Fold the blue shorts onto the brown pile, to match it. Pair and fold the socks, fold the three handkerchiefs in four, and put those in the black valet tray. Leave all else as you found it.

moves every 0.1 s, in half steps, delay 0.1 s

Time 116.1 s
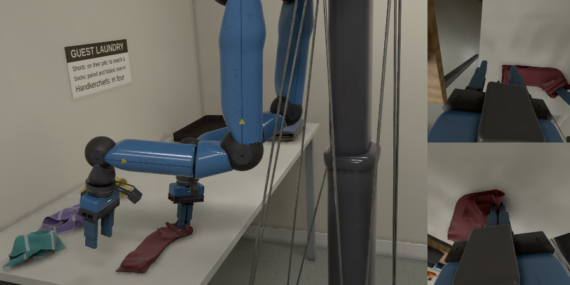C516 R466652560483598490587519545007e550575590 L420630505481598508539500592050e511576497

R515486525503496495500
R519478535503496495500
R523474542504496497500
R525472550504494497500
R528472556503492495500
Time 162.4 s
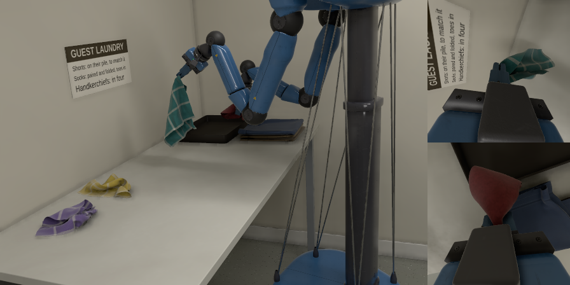C516 R523620800478597513551500586019e600597759 L460559727431559541558580484002e533594679

B501493499
B501493500
B501493500
B501492499
B502492498
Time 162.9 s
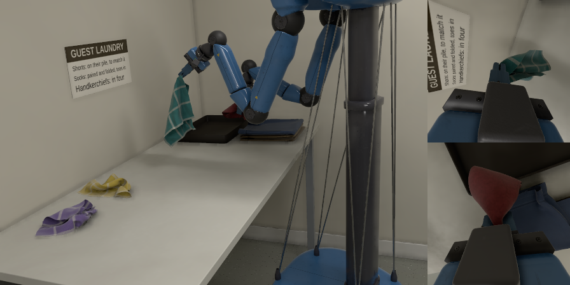C516 R525620804477597513551500586019e602597762 L462559731431559541558580484002e535594683

B502491499
B502491499
B501491499
B502491499
B502490499
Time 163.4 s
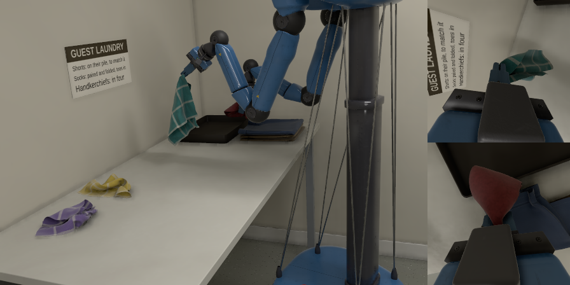C516 R528620809478597513552500586019e605597767 L464559736431559542558580484002e537594688

B502490499
B501490498
B502489498
B502489499
B502489499
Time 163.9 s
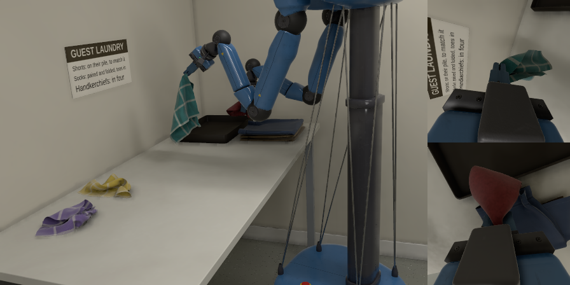C516 R531620815478597514552500585019e607597772 L467559742431559542558580483002e539594693

B502490499
B502490499
B502490499
B502489498
B502489498
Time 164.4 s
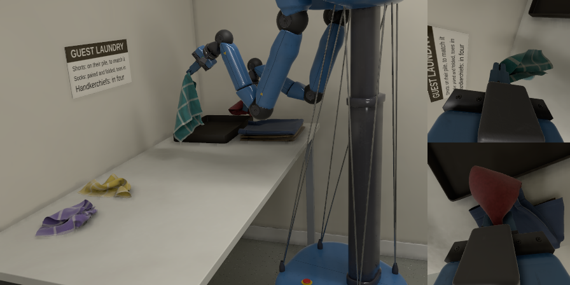C516 R534620820478597514552500585019e610597778 L469559748431559542558580483002e542594699

B502490499
B502490499
B501490499
B501490499
B502491499
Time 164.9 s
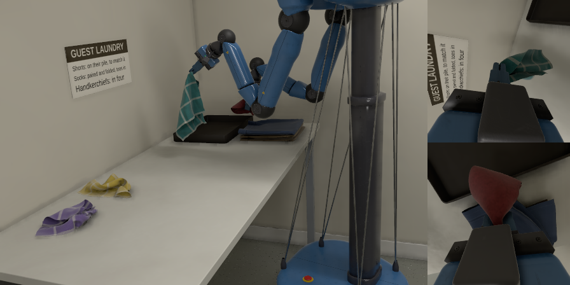C516 R537620826478597514553500585019e613597783 L472559754432559543558580483002e544594705

B502491499
B502491499
B501492499
B501493499
B501493499
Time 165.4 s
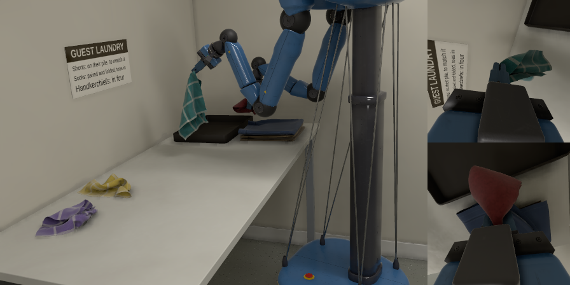C516 R539620831478597514553500585019e616597787 L474559760432559543558580482002e546594710

R500498498 B502493499
B501493499
B501494499
B501494499
B501495499
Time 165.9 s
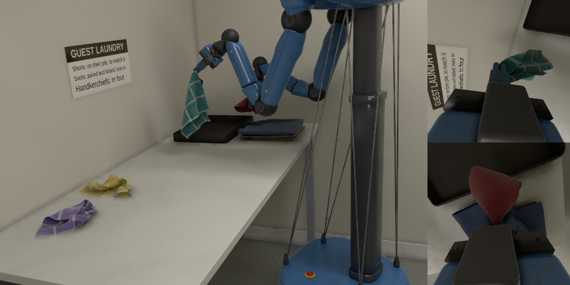C516 R541620834478597514554500584019e617597791 L476559763432559543558580482002e548594713

B501496500
B501496500
B501496500
hold
B500498499
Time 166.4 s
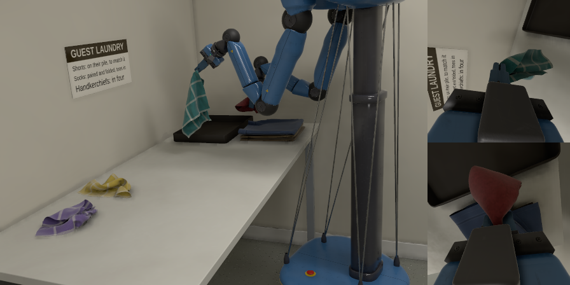C516 R543620837478597514554500584019e619597793 L477559766432559543558580482002e549594716

hold
hold
hold
B500499500
B501497500
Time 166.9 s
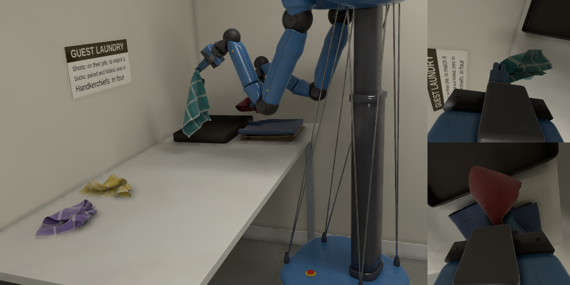C516 R543620838478597514554500584019e619597794 L478559767432559543558580482002e549594716

B501495500
B501494499
B501493499
B502492499
B502492499
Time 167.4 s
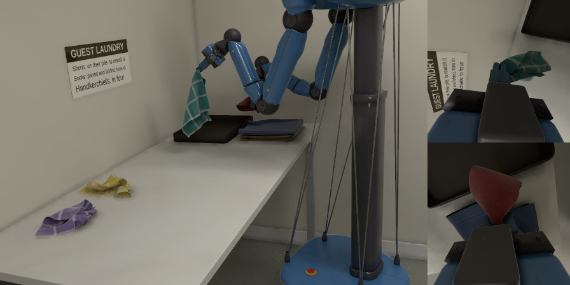C516 R545620840478597514554500584019e620597796 L479559769432559544558580482002e550594719

B502491499
B501490499
B501490499
B502491499
B502491499
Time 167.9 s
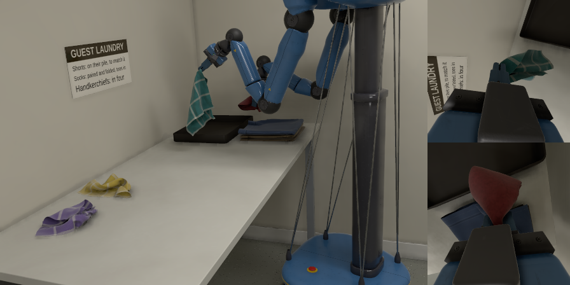C516 R547620845478597514554500584019e623597801 L481559774432559544558580482002e553594724

B502491499
B501492499
B501493499
B501494499
B501496499
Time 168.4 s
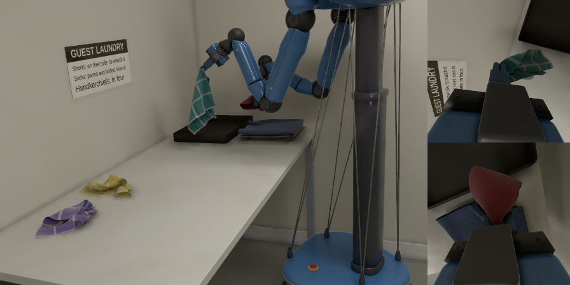C516 R550620850478597514555500584019e625597805 L484559779432559544558580481002e555594728

B500498499
hold
B501499500
B501498500
B501496500
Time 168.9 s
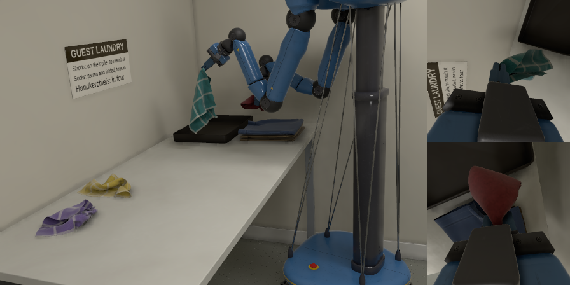C516 R551620851478597514555500584019e626597806 L484559781433559544558580481002e555594730

B501495500
B501494499
B501493499
B501491499
B502491499
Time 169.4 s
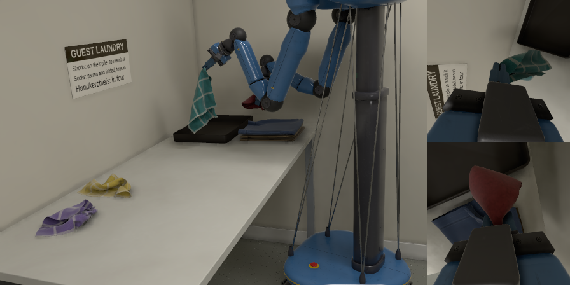C516 R552620854478597514555500584019e627597809 L486559784433559544558580481002e557594733

B502491499
B502490499
B501490499
B502490499
B502491498
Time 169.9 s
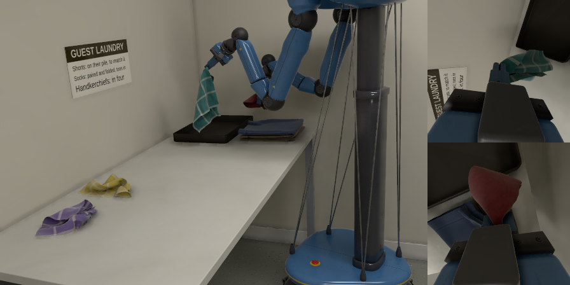C516 R555620859478597514555500583019e630597814 L488559789433559545558580481002e559594738

B501492499
B501493499
B501493499
B501495499
B501496500
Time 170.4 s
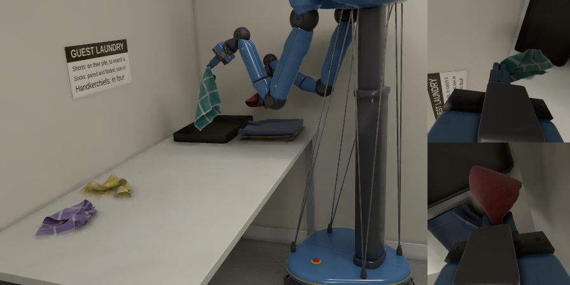C516 R558620864478597514556500583019e633597818 L491559794433559545557580481002e561594742

hold
hold
hold
hold
hold
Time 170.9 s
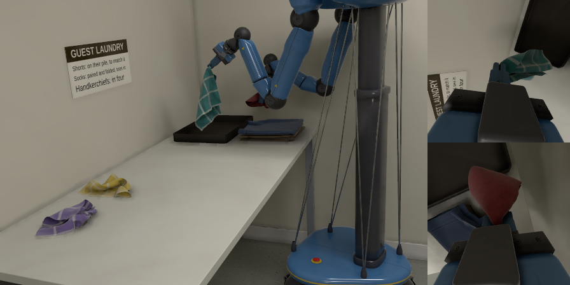C516 R558620865478597514556500583019e633597819 L491559795433559545557580481002e562594743

hold
hold
hold
hold
hold
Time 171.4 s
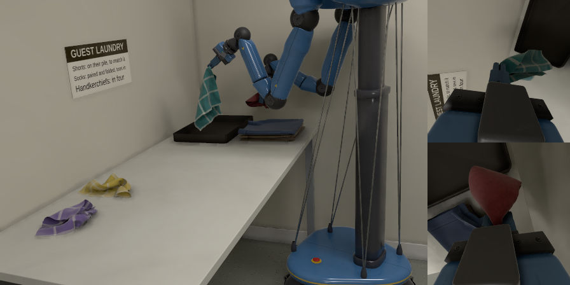C516 R558620865478597514556500583019e633597819 L491559795433559545557580481002e562594743

hold
hold
hold
hold
hold
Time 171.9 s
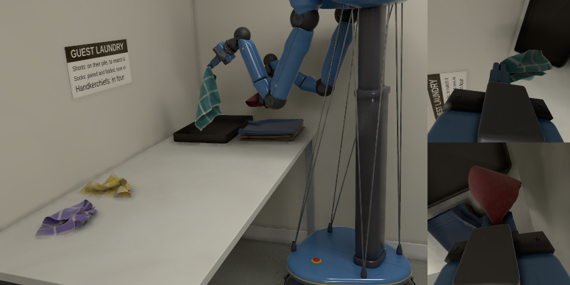C516 R558620865478597514556500583019e633597819 L491559795433559545557580481002e562594743

hold
hold
hold
hold
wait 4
R485500505500498500500
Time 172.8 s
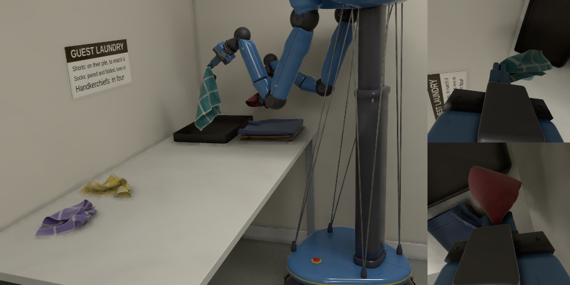C516 R558620864478597514556500583019e633597819 L491559795433559545557580481002e562594743

R466502511500496500500
R448506517498492498500
R435510522498490498500
R430516525498490498500
R430520525500488498500
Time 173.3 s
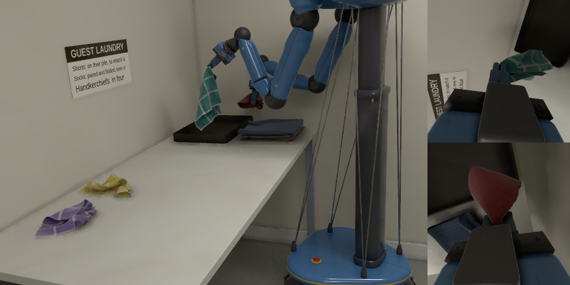C516 R545622869479597512550501586019e624594823 L491559795433559545557580481002e562594743

R435522524500488498500
R443526520498488498500
R448532517498490498500
R452538516499492496500
R458546515499494494500
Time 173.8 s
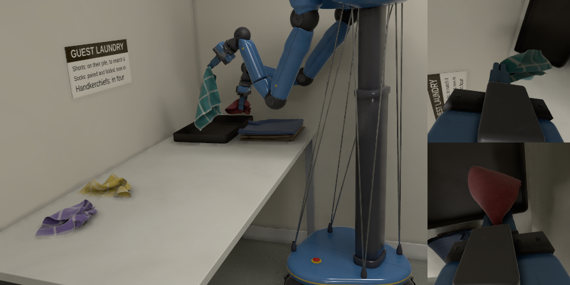C516 R529630875481598507541501591019e610584831 L491559795433559545557580481002e562594743

R466550513499494494500
R479548506499496494500
R490542502
R498538500500498500500
R500534502
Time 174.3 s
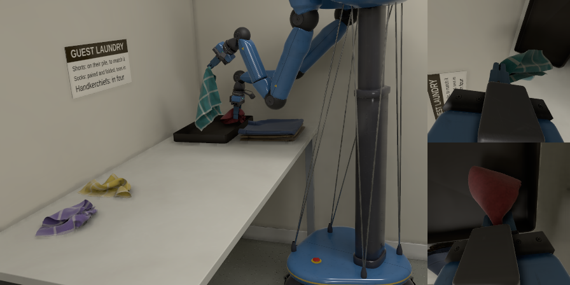C516 R522643877486599506538500592019e600575835 L491559795433559545557580481002e562594743

R500532502
R500528500
R500520500
R500512500
hold
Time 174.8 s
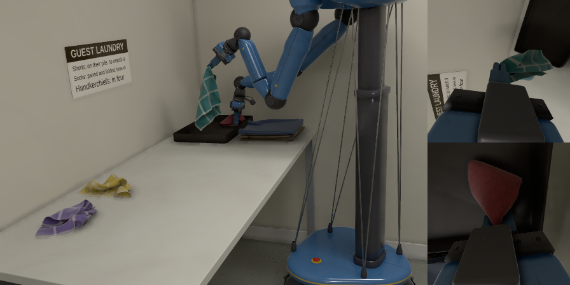C516 R522651877485599506538500593019e599573836 L491559795433559545557580481002e562594743

hold
R502504500
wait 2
R502506498500500498516
R504508497502498498536
hold
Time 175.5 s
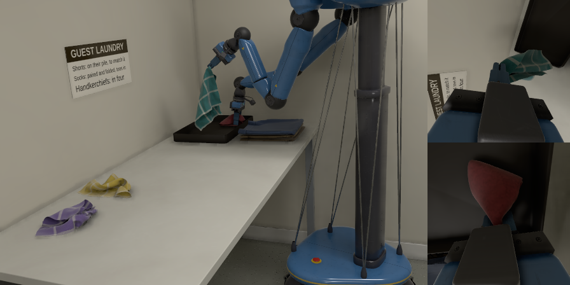C516 R522651877485599506538500593019e598572837 L491559795433559545557580481002e562594743

hold
hold
hold
hold
R502504498500500500520
hold
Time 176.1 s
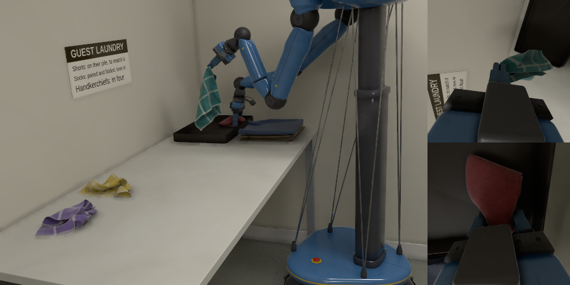C516 R522651877486599506537500593055e598572836 L491559795433559545557580481002e562594743

hold
R502504500
hold
hold
R502504500500500498517
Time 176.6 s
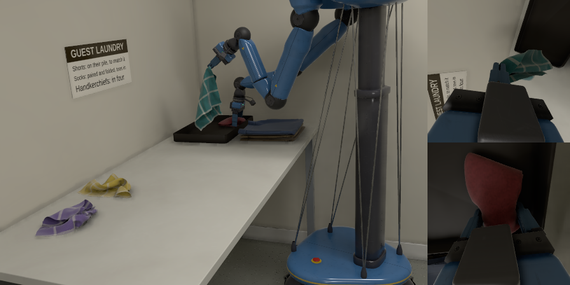C516 R522651877485599506537500593075e598573836 L491559795433559545557580481002e562594743

hold
hold
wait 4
R502496500
R502486500
R502472500
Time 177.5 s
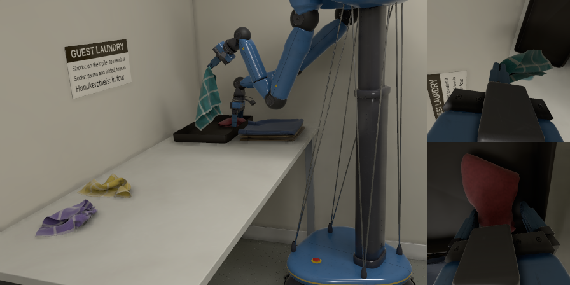C516 R522651877486599505537500593091e598572837 L491559795433559545557580481002e562594743

R502460498
R502452498
R502452498500502500496
R504462497
R503474495500500500500
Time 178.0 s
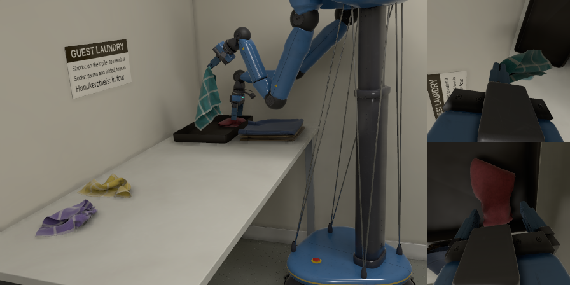C516 R522640876486599506537500593092e601575835 L491559795433559545557580481002e562594743

R502488498
R500496500
hold
hold
hold
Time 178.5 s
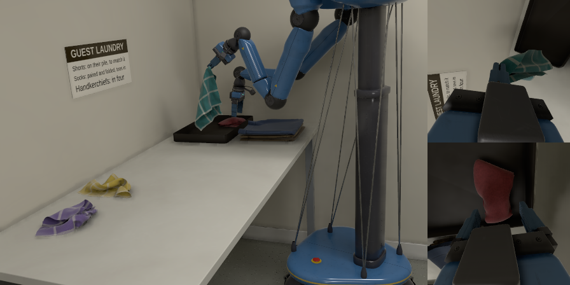C516 R523637876486599506537500593088e601576834 L491559795433559545557580481002e562594743

hold
B500502501
B499509505
B499518510
B498528515
B497536520
B496543524
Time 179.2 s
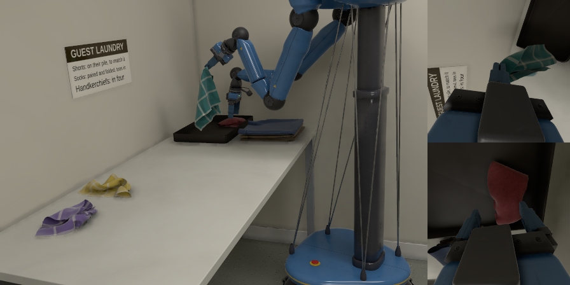C516 R516637867486599505535500594088e595576827 L487559786431559543558580482002e558594735

R499498494 B496549527
B495553529
B494554530
B494555531
B495554530
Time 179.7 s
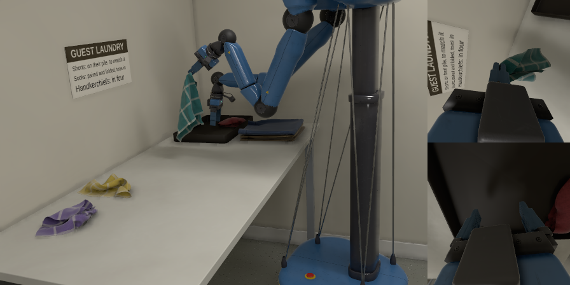C516 R489637829485599504525500597088e573576799 L469560745428559536560580489002e546594703

B496551529
B496547527
B496541523
B497533518
B498525514
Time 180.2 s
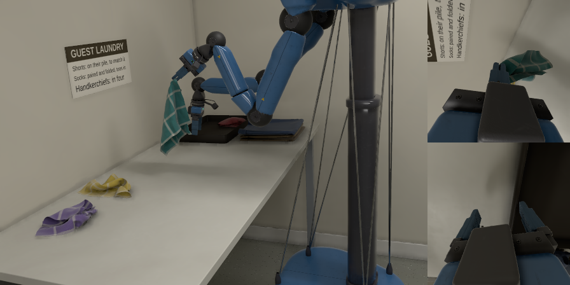C516 R467637789485599503514499599088e554576768 L456560702424559528560579495002e537594670

B499516510
B500507504
hold
hold
hold
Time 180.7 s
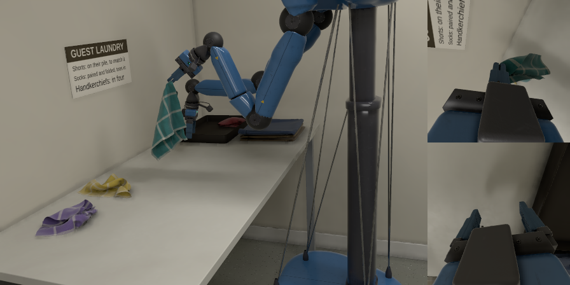C516 R462637777485599502511499599088e549576759 L453559691423559526560580497002e535594660

hold
hold
hold
hold
hold
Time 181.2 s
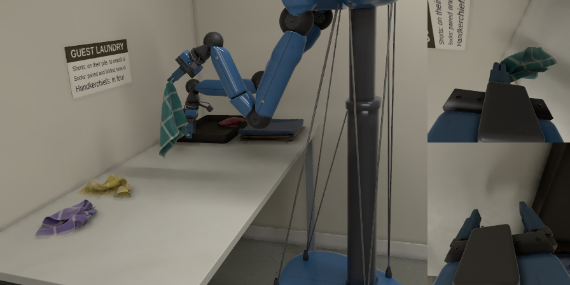C516 R462637777485599502511500599088e549576759 L454559691423559525560580497002e535594660

hold
hold
R513490493501500506497 L503500505
R526480486503500514491 L506500511
R541472481504502520500 L510498520
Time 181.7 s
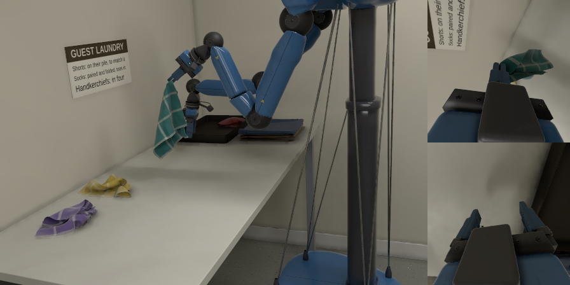C516 R462636778484599502511500599088e551578758 L454559692423559525560580497002e535594661

R554464477503502526493 L514496528
R564460473505502532500 L515498534
R567458468507502533493 L516498536
R566458464507502533500 L514498536
R564462464505500536494 L513500534
